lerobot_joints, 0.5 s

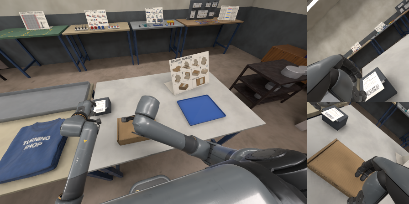R joints 16 20 -47 133 10 -115 61, 392 -37 962, -29 3 -96, 96 -3 -29, 52, tips 17 12 123, 27 81 125, 6 82 125, -16 81 121. L joints -5 14 -13 116 -11 -45 25, 591 244 951, 49 2 -87, -87 -3 -49, 31, tips 17 -23 124, 26 -70 125, 6 -71 124, -15 -71 121. Torso joints 708. Base. Head -14 49. Camera 126 -19 1460, 64 -16 -75, -25 -97 0
{"right_j1.pos": 16.3, "right_j2.pos": 19.7, "right_j3.pos": -47.3, "right_j4.pos": 132.6, "right_j5.pos": 9.9, "right_j6.pos": -114.9, "right_j7.pos": 60.8, "right_grip.pos": 55, "right_thumb_x.pos": 17.0, "right_thumb_y.pos": 12.4, "right_thumb_z.pos": 123.4, "right_index_x.pos": 26.6, "right_index_y.pos": 80.9, "right_index_z.pos": 124.6, "right_middle_x.pos": 5.6, "right_middle_y.pos": 81.7, "right_middle_z.pos": 125.0, "right_ring_x.pos": -15.6, "right_ring_y.pos": 81.0, "right_ring_z.pos": 121.0, "left_j1.pos": -4.6, "left_j2.pos": 14.4, "left_j3.pos": -12.5, "left_j4.pos": 115.9, "left_j5.pos": -10.7, "left_j6.pos": -45.2, "left_j7.pos": 25.4, "left_grip.pos": 32, "left_thumb_x.pos": 16.7, "left_thumb_y.pos": -22.9, "left_thumb_z.pos": 123.8, "left_index_x.pos": 25.6, "left_index_y.pos": -70.1, "left_index_z.pos": 124.6, "left_middle_x.pos": 5.6, "left_middle_y.pos": -70.6, "left_middle_z.pos": 124.4, "left_ring_x.pos": -14.7, "left_ring_y.pos": -70.8, "left_ring_z.pos": 121.0, "t1.pos": 708.1, "forward.pos": 0.0, "left.pos": 0.0, "turn_left.pos": 0.0, "pan.pos": -14.4, "tilt.pos": 48.8}

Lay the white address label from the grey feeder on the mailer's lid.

{"right_j1.pos": 16.2, "right_j2.pos": 19.8, "right_j3.pos": -47.1, "right_j4.pos": 132.5, "right_j5.pos": 10.1, "right_j6.pos": -114.8, "right_j7.pos": 60.7, "right_grip.pos": 55, "right_thumb_x.pos": 17.1, "right_thumb_y.pos": 13.0, "right_thumb_z.pos": 123.4, "right_index_x.pos": 26.3, "right_index_y.pos": 81.1, "right_index_z.pos": 124.6, "right_middle_x.pos": 5.6, "right_middle_y.pos": 81.1, "right_middle_z.pos": 124.8, "right_ring_x.pos": -15.6, "right_ring_y.pos": 81.5, "right_ring_z.pos": 121.1, "left_j1.pos": -10.3, "left_j2.pos": -0.2, "left_j3.pos": -6.1, "left_j4.pos": 98.5, "left_j5.pos": -34.7, "left_j6.pos": -8.9, "left_j7.pos": 34.2, "left_grip.pos": 33, "left_thumb_x.pos": 16.8, "left_thumb_y.pos": -22.6, "left_thumb_z.pos": 123.8, "left_index_x.pos": 25.8, "left_index_y.pos": -70.3, "left_index_z.pos": 124.6, "left_middle_x.pos": 5.6, "left_middle_y.pos": -70.8, "left_middle_z.pos": 124.5, "left_ring_x.pos": -15.0, "left_ring_y.pos": -71.3, "left_ring_z.pos": 121.0, "t1.pos": 708.0, "forward.pos": -0.1, "left.pos": 0.0, "turn_left.pos": 0.0, "pan.pos": -14.4, "tilt.pos": 48.8}
